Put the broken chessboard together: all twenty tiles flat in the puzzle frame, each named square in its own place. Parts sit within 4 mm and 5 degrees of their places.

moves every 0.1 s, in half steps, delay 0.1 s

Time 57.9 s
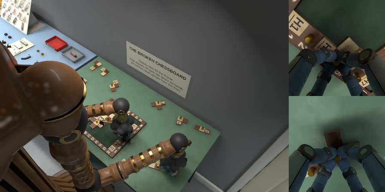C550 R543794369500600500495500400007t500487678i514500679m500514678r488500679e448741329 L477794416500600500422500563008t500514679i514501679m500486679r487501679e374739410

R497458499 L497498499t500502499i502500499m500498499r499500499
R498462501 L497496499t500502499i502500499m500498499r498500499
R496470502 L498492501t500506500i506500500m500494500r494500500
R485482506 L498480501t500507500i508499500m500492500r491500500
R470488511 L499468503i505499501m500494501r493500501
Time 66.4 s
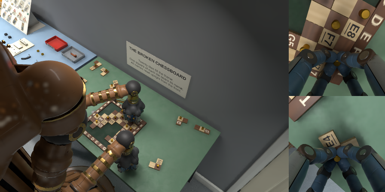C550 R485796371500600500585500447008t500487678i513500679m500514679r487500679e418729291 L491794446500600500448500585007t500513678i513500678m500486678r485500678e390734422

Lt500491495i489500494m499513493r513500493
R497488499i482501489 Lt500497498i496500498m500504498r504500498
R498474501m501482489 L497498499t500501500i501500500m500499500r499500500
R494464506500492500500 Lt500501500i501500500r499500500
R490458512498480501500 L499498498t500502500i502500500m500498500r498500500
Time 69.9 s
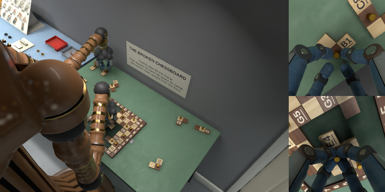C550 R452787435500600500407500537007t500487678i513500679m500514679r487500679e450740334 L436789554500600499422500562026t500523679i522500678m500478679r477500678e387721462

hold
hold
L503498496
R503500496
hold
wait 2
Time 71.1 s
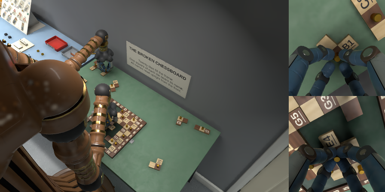C550 R453791435500600499407500536007t500487678i513500679m500514679r487500679e450740333 L436794554500600499421500562016t500518679i519500679m500482679r481500679e387720462

R498512501 L500506496t500495500i495500500m500506500r505500500
R498508501 Lt500500499i495500500m500501499r505500500
R500506500 Li500500499r505500500
R500504500 Lt500494497i493500496m500509495r506500496
Lt500489495i487500492m500515492r512500492
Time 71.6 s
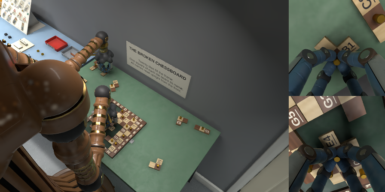C550 R453794436500600500406500535007t500487678i513500679m500514679r487499679e450740333 L436795554500600500421500562012t500516679i516500680m500484679r485500680e387721462

Lt500486493i481500489m500520489r516500489
L499498498
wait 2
Lm501518490
hold
L499496498
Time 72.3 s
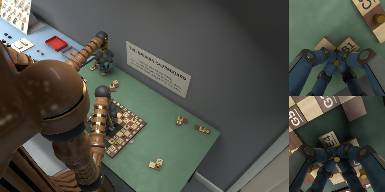C550 R452794436500600500406500535007t500487678i513500679m500514679r487499679e450740333 L436796554500600500421500562007t500513679i514500678m500487679r487500678e387721462

hold
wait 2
Rt500506497i491501495m501491495r509500495 L501486497
R501498497t500501500i499500500m500499500r501500500 L500474496502498499500
Rt500499500i501500500m500501500r499500500 L499462485500492500500
R499498498t500498500i502500500m500501500r498500500 L496458471500482500500
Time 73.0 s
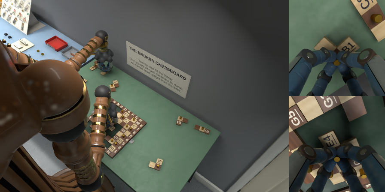C550 R453794436500600500406500535009t500486679i514500679m500515679r486499679e450740333 L436792554500600500420500561007t500513679i514500678m500487679r487500678e386722461

R499496498t500498499i502500499m500502499r498500499 L494462451500464500500
R501492497t500497499i503500499m500503499r498500499 L490470430498450501500
R500480496t500493500i508500500m500508500r492500500 L490480413498438501500
R503470496i507500500m500507500r493500500 L489490402498430501500
R514466501i505500500 L486496397498426501500
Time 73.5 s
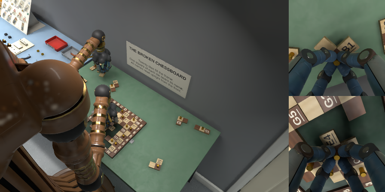C550 R453791436500600500406500535020t500480678i520500679m500520679r481499678e450740333 L434784537501600501402500521007t500513679i514500678m500487679r487500678e382731444

R533468503t500499500m500502500 L484500397498426501500
R560474507 L487500398498426501500
R587482510 L487500398498426501500
R608488515r500501500 L487500398497426499500
R619496516500502500500 L487502398497426499500m502517490
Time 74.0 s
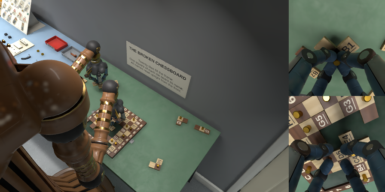C550 R468784438500600500406500535026t500477679i523500678m500523679r477499679e451740340 L430784509500600501412501452007t500513679i514500678m500487679r487500678e370738423

R624498516 L487502398497426499500
R625498518 L486500397497428499500
R625498518 L486500397498428501500
R624498516501502497500 L487500398498426501500
R627498517e524482571 L485500399497426499500
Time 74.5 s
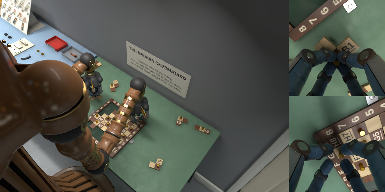C550 R503784443499600500407499536026t500477679i523500678m500523679r477500679e457737355 L426784482500600501464501407007t500513679i514500678m500487679r487500678e354740407

R625498518 L484500397497426499500
R623498519 L486500397497428499500
R627500517 L487500398497428499500
R625502518 L485500399497426499500
R622506517500502496500 L486500401500428500500
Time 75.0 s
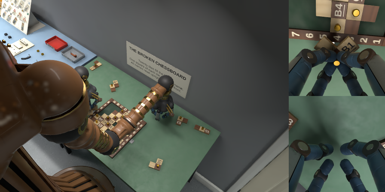C550 R538785448498600500407498536026t500477679i523500678m500523679r477500679e469729375 L422784454500600500533500406007t500513679i514500678m500487679r487500678e339738392

R612508515 L486502410500436500500
R595510513503502496500 L487506423497444499500
R568512509 L491512444497460499500
R541512505 L495514464500476500500i482501489m502517491r516501490e485492485
R517508502 L496510484500488500500
